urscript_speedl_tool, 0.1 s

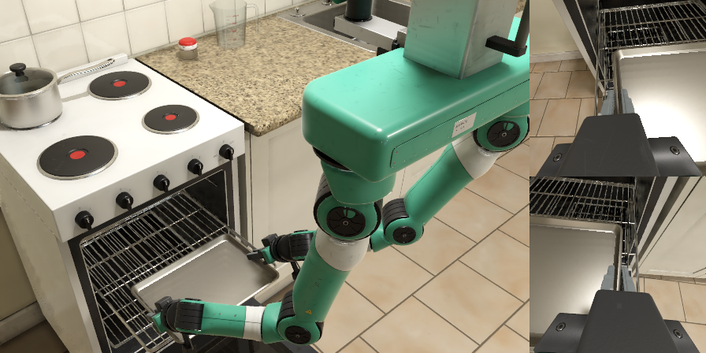R -34 1036 1043, -50 67 55, 75 1 67, 12. L -275 1035 835, -49 67 56, 75 -1 67, 12. Base. Camera 1643, 0 59 81, 100 0 0

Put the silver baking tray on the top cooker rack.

speedl(in_tool([0.000, 0.000, 0.000, 0.00, 0.00, 0.00]), a=5) # right
rq_move(255) # right
speedl(in_tool([0.000, 0.000, 0.000, 0.00, 0.00, 0.00]), a=5) # left
rq_move(255) # left
set_base([0.245, 0.041, 0.00])
